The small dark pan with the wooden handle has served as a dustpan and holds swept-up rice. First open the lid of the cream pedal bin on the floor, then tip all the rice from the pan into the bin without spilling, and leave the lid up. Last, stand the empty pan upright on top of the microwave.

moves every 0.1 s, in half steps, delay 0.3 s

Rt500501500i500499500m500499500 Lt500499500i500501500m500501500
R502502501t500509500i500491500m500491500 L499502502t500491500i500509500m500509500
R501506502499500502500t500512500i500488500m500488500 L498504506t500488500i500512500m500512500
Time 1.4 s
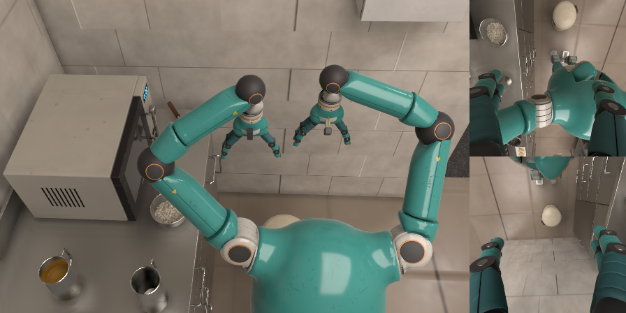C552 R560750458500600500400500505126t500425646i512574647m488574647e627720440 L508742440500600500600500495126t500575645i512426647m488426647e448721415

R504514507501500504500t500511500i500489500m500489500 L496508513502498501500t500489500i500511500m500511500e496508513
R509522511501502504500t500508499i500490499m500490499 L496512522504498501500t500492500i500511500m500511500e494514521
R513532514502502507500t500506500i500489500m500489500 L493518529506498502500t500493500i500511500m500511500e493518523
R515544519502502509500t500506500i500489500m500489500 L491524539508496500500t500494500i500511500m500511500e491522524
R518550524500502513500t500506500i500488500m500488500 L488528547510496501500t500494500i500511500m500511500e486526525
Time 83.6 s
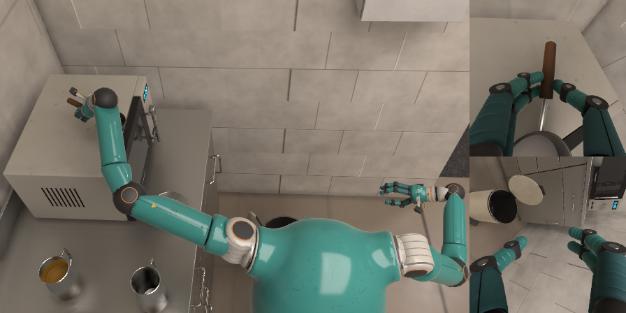C552 R640864483413543524459410511059t500461646i512538647m488538647e671848397 L367766508444565551543470585011t500515645i512486647m488487647e424759415

L469510478498494499500
L472508483500494500500
L477508487501496498500
L484506489501498498500t500478490m500526484
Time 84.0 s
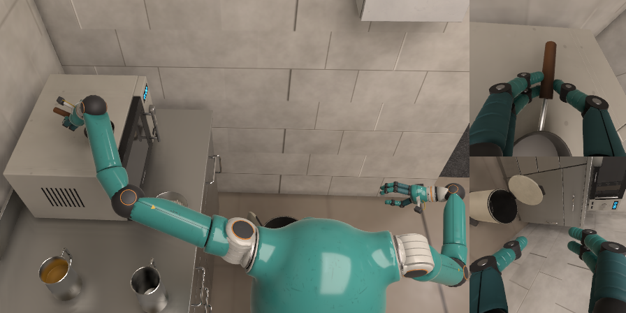C552 R640864483413543524459410511059t500461646i512538647m488538647e671848397 L359769503441565547538471588011t500515645i512486647m488487647e423759413

L490502491
L495500494498498499500
hold
hold
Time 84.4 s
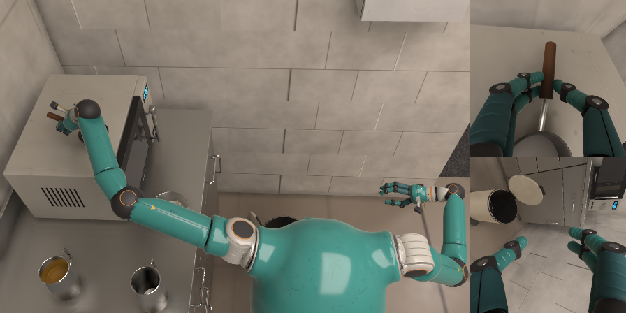C552 R640864483413543524459410511059t500461646i512538647m488538647e671848397 L354771500440565547536470588011t500515645i512487646m488488647e423760412

L500498500501500498500t500476489i500519492m500525485
hold
hold
hold
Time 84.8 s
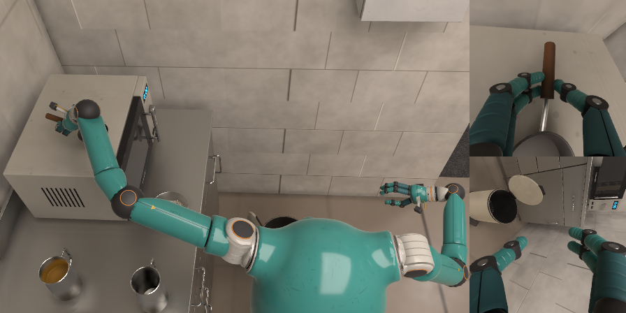C552 R640864483413543524459410511059t500461646i512538647m488538647e671848397 L354771500440565546535471589011t500516645i512487646m488488646e423760412

L502500499
L501502498
L501504498
L501504498
L501504498
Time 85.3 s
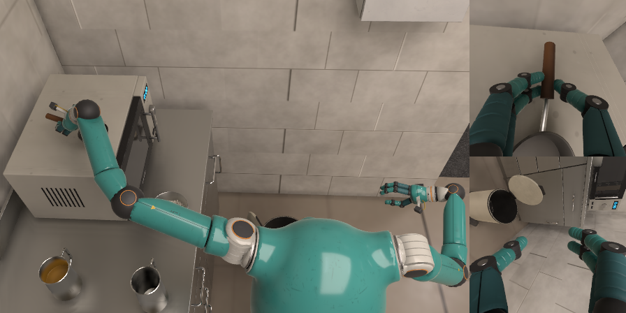C552 R640864483413543524459410511059t500461646i512538647m488538647e671848397 L354771500440565546535470589011t500516645i512487646m488488646e423760412

L501506498
L502510501
L502510501
L502510499
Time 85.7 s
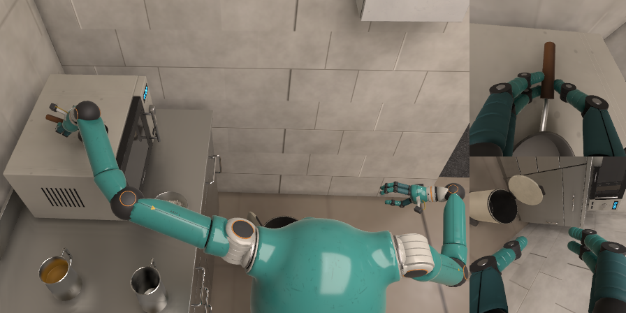C552 R640864483413543524459410511059t500461646i512538647m488538647e671848397 L354772500440565546535470589011t500516645i512487646m488488646e423760411

L501510498
L501510498
L501510498
L500510500
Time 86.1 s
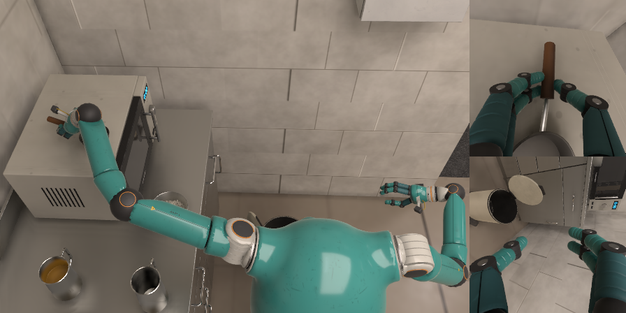C552 R640864483413543524459410511059t500461646i512538647m488538647e671848397 L354775500440565546535470589011t500516645i512487646m488488646e422760410

L500510500
L502510501
L501508498
L501506498
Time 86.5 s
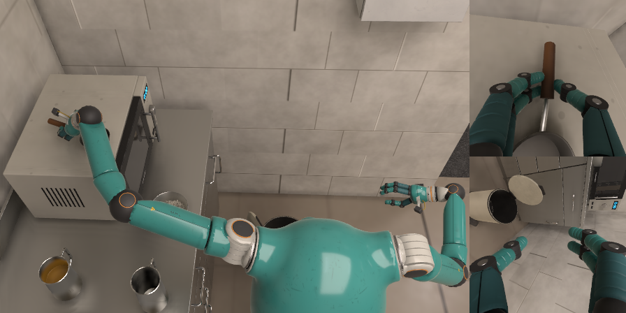C552 R640864483413543524459410511059t500461646i512538647m488538647e671848397 L354777500440565546535470589011t500516645i512487646m488488646e422760410

L500504500
L502504501
hold
hold
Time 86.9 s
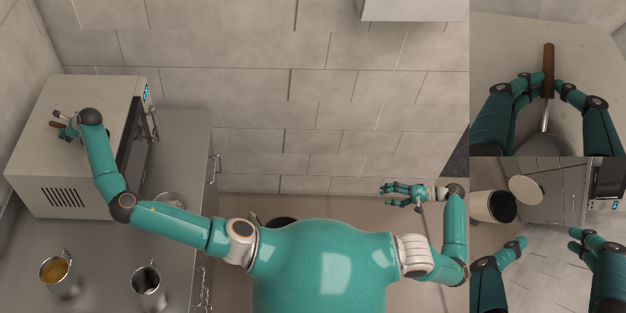C552 R640864483413543524459410511059t500461646i512538647m488538647e671848397 L354779500440566546535470589011t500516645i512487646m488488646e422760409

L500498500500500500500
L500498500501500502500
L502496499501500504500
L503496497500500506500t500475488m500523487
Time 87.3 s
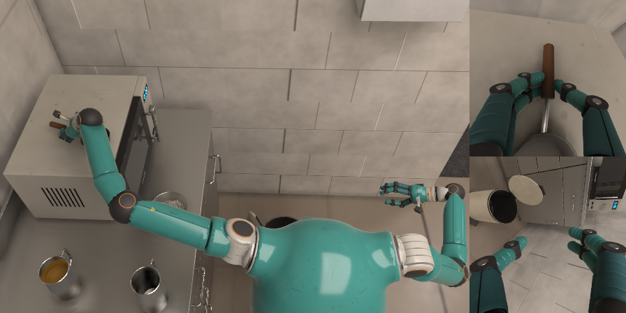C552 R640864483413543524459410511059t500461646i512538647m488538647e671848397 L354779500440566546535470589011t500516645i512487646m488489646e422760409

L502496499502500507500
L502496499502500507500
L502496499501500504500
L502498499
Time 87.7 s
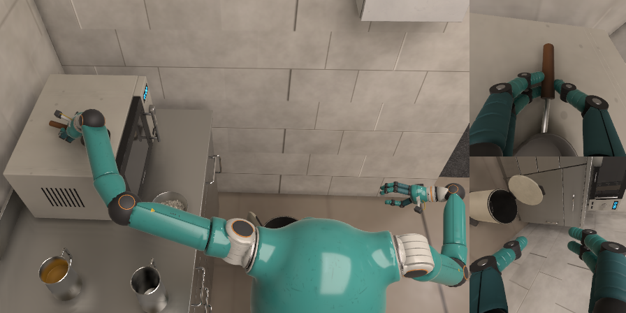C552 R640864483413543524459410511059t500461646i512538647m488538647e671848397 L354778500437563546536471588011t500516645i512487646m488489646e422760407

hold
L500498500500500500500
hold
hold
L501500498499500502500t500481492i500514495m500518491
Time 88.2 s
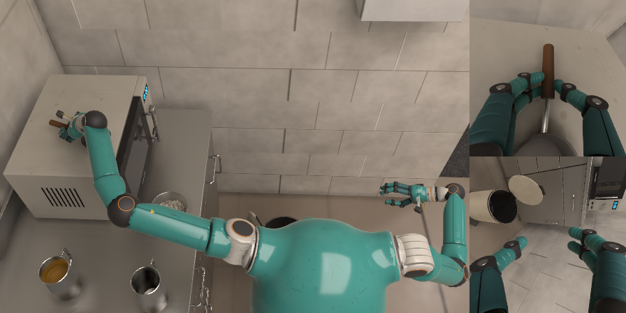C552 R640864483413543524459410511059t500461646i512538647m488538647e671848397 L355778500436560547537471588011t500516645i512487646m488488646e422759405

Lt500493498i500505499m500506498
L500500500500500500500t500501500i500499500m500499500
Lt500502500i500498500m500498500
Lt500503499i500497499m500498499
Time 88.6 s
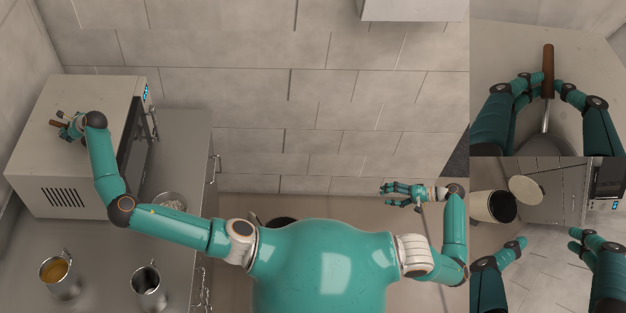C552 R640864483413543524459410511059t500461646i512538647m488538647e671848397 L355778499435560547538471588012t500516646i512486647m488488646e422759405

Lt500504499i500496499m500497499
Lt500512500i500487500m500486500
Lt500509500i500489500
Lm500490500
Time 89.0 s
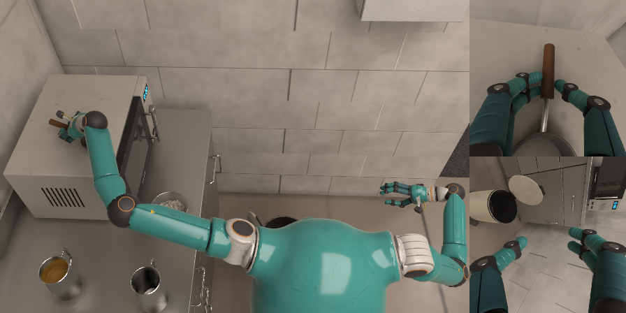C552 R640864483413543524459410511059t500461646i512538647m488538647e671848397 L355778500435560547537471588018t500520645i512483646m488485646e422759405

Lt500502500i500497500m500497500
Lm500499500
hold
hold
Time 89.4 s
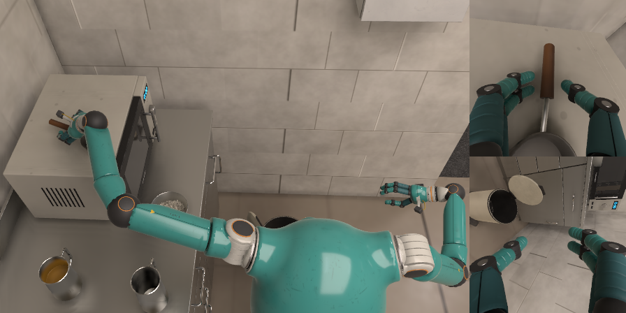C552 R640864483413543524459410511059t500461646i512538647m488538647e671848397 L355778500435560547537471588039t500529645i512473646m488472646e422759405

hold
L501498498
L501492498
L501484496
L502478492
L501468488
L504460487
L508452481
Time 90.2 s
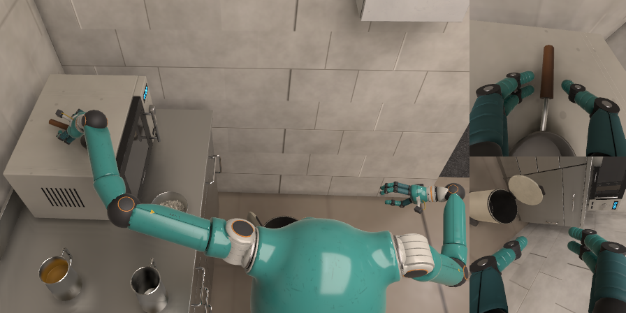C552 R640864483413543524459410511059t500461646i512538647m488538647e671848397 L355776499435560547537471588039t500529645i512473646m488472646e422759405

L512446474
L523440465
L532438462t500505500i500495500m500495500
L543450469500504500500t500513500i500487500m500487500e499498477
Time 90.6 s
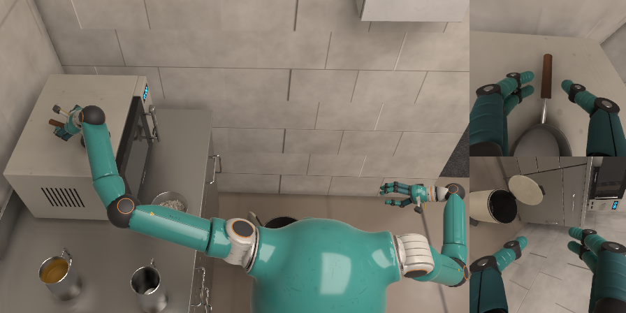C552 R640864483413543524459410511059t500461646i512538647m488538647e671848397 L356766495435560547537471588039t500529645i512473646m488472646e422758403

L551470482500506500500t500520500i500479500m500479500
L559484492500510500500t500525500i500475500m500475500
L566490496500514500500t500525500i500475500m500476500
L571494500500516500500t500527500i500477501m500477501
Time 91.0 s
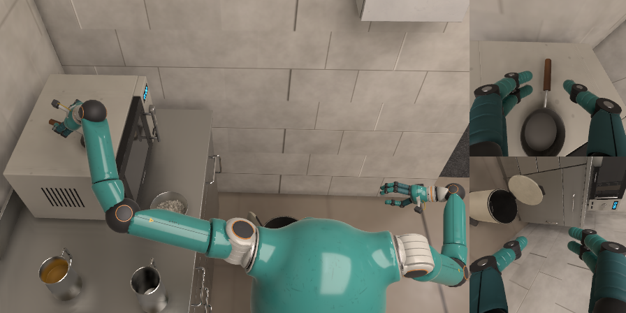C552 R640864483413543524459410511059t500461646i512538647m488538647e671848397 L364755488436560549539471587055t500537645i512465647m488465646e422757398

L576496504498516499500
L583496510499518498500t500509499i500489499m500489499
L586498513501516498500t500503499
L590498518500516500500
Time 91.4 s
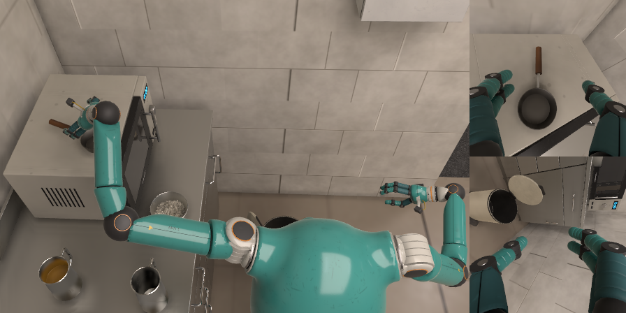C552 R640864483413543524459410511059t500461646i512538647m488538647e671848397 L379753488441559555548471583119t500570646i512434648m488434648e422756392

L595498526500516500500t500501500m500498500
L597498533501516498500
L594500536500514500500
L587500538498514499500
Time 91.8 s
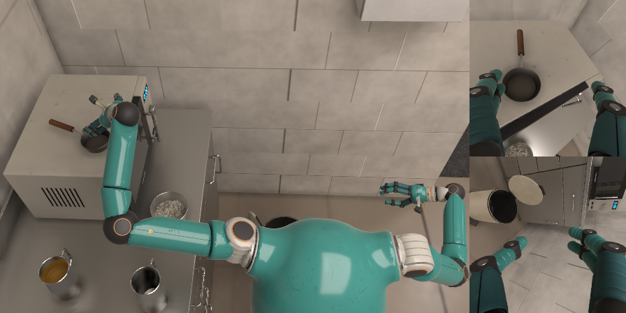C552 R640864483413543524459410511059t500461646i512538647m488538647e671848397 L398752492448559561557471577126t500575645i512427647m488427647e422756392

L582498541498512499500
L575498541501510498500
L567502541500510500500
L558500536500508500500
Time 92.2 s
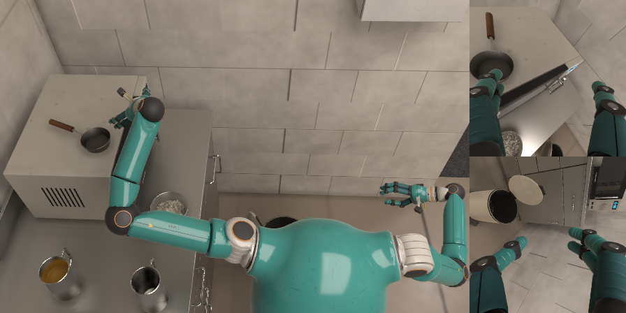C552 R640864483413543524459410511059t500461646i512538647m488538647e671848397 L418752499455560566565471570126t500575646i512427647m488426647e423756403

L552500534500508500500
L541500529e511496534
L533500522500504500500
L523498515
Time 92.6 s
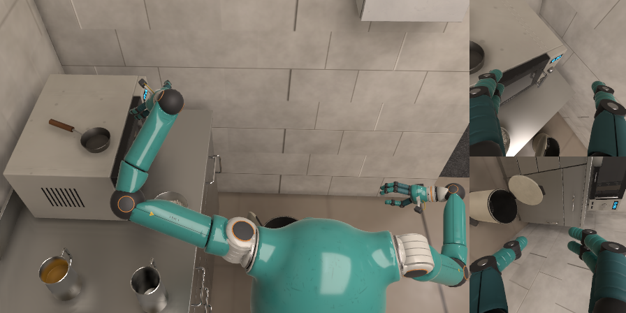C552 R640864483413543524459410511059t500461646i512538647m488538647e671848397 L432752508459560569569471566126t500575646i512427647m488426647e424757414

L512500510500502500500
hold
hold
L500500500
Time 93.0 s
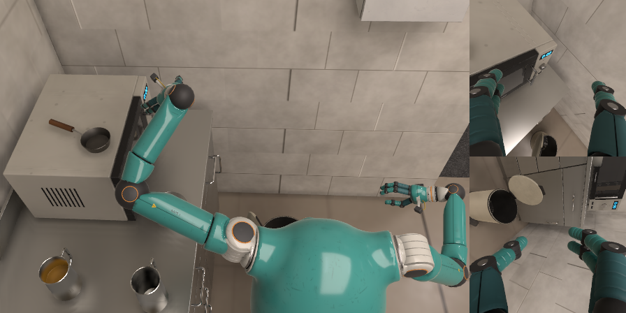C552 R640864483413543524459410511059t500461646i512538647m488538647e671848397 L438752512461560570571471565126t500575646i512427647m488426647e426756418

hold
hold
hold
hold
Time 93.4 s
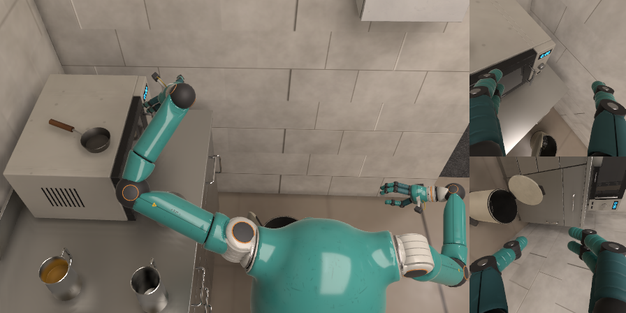C552 R640864483413543524459410511059t500461646i512538647m488538647e671848397 L439752513461560570571471564126t500575646i512427647m488426647e426756419

hold
hold
hold
hold
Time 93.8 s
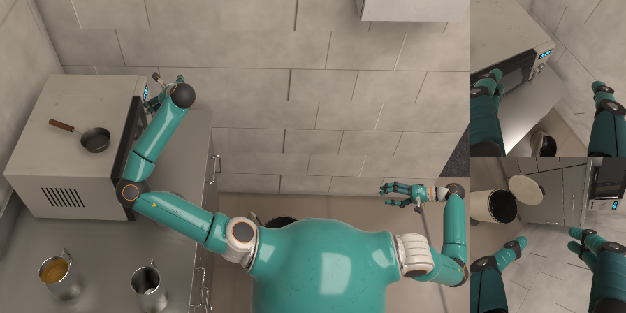C552 R640864483413543524459410511059t500461646i512538647m488538647e671848397 L439752513461560570571471564126t500575646i512427647m488426647e426756419

done
